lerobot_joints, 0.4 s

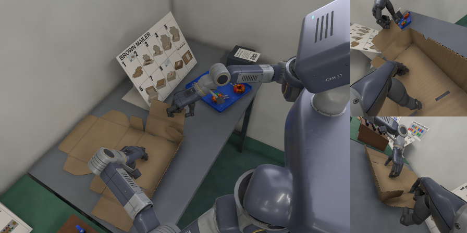R joints 72 58 -92 113 67 -45 -9, 470 -133 102, 22 22 -95, 67 67 31, 29, tips 17 16 107, 16 77 108, 6 43 74, -9 40 66, -22 39 59. L joints 27 51 -54 64 75 -85 -71, 532 99 15, 1 -2 -100, 2 100 -2, 90, tips 18 8 124, 20 -97 125, 2 -96 124, -12 -99 122, -28 -99 105. Torso joints 560. Base. Camera 105 477 922, 35 -56 -75, -88 -47 -6
{"right_j1.pos": 72.2, "right_j2.pos": 57.8, "right_j3.pos": -92.1, "right_j4.pos": 112.6, "right_j5.pos": 66.8, "right_j6.pos": -45.5, "right_j7.pos": -9.4, "right_grip.pos": 30, "right_thumb_x.pos": 16.5, "right_thumb_y.pos": 16.5, "right_thumb_z.pos": 106.7, "right_index_x.pos": 16.0, "right_index_y.pos": 77.2, "right_index_z.pos": 107.5, "right_middle_x.pos": 6.3, "right_middle_y.pos": 43.4, "right_middle_z.pos": 74.1, "right_ring_x.pos": -9.5, "right_ring_y.pos": 39.9, "right_ring_z.pos": 66.0, "right_little_x.pos": -21.5, "right_little_y.pos": 39.3, "right_little_z.pos": 59.2, "left_j1.pos": 27.3, "left_j2.pos": 51.1, "left_j3.pos": -53.7, "left_j4.pos": 64.0, "left_j5.pos": 74.9, "left_j6.pos": -84.6, "left_j7.pos": -70.8, "left_grip.pos": 93, "left_thumb_x.pos": 17.6, "left_thumb_y.pos": 8.0, "left_thumb_z.pos": 123.5, "left_index_x.pos": 19.9, "left_index_y.pos": -97.5, "left_index_z.pos": 125.5, "left_middle_x.pos": 2.3, "left_middle_y.pos": -96.0, "left_middle_z.pos": 123.9, "left_ring_x.pos": -12.4, "left_ring_y.pos": -98.8, "left_ring_z.pos": 121.6, "left_little_x.pos": -28.2, "left_little_y.pos": -99.2, "left_little_z.pos": 105.1, "t1.pos": 560.1, "forward.pos": 0.0, "left.pos": 0.0, "turn_left.pos": 0.0}

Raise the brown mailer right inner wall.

{"right_j1.pos": 62.1, "right_j2.pos": 59.2, "right_j3.pos": -88.1, "right_j4.pos": 113.1, "right_j5.pos": 65.1, "right_j6.pos": -46.5, "right_j7.pos": -3.6, "right_grip.pos": 29, "right_thumb_x.pos": 15.6, "right_thumb_y.pos": 17.0, "right_thumb_z.pos": 105.5, "right_index_x.pos": 15.9, "right_index_y.pos": 77.3, "right_index_z.pos": 107.6, "right_middle_x.pos": 6.3, "right_middle_y.pos": 43.5, "right_middle_z.pos": 73.3, "right_ring_x.pos": -10.5, "right_ring_y.pos": 39.9, "right_ring_z.pos": 65.9, "right_little_x.pos": -21.4, "right_little_y.pos": 39.3, "right_little_z.pos": 59.2, "left_j1.pos": 26.7, "left_j2.pos": 50.6, "left_j3.pos": -54.4, "left_j4.pos": 62.0, "left_j5.pos": 74.7, "left_j6.pos": -84.5, "left_j7.pos": -72.5, "left_grip.pos": 91, "left_thumb_x.pos": 15.3, "left_thumb_y.pos": 3.8, "left_thumb_z.pos": 124.6, "left_index_x.pos": 21.1, "left_index_y.pos": -97.1, "left_index_z.pos": 125.5, "left_middle_x.pos": 4.4, "left_middle_y.pos": -98.4, "left_middle_z.pos": 125.2, "left_ring_x.pos": -12.5, "left_ring_y.pos": -99.4, "left_ring_z.pos": 121.6, "left_little_x.pos": -28.1, "left_little_y.pos": -100.1, "left_little_z.pos": 105.0, "t1.pos": 559.4, "forward.pos": 0.0, "left.pos": 0.1, "turn_left.pos": 0.0}
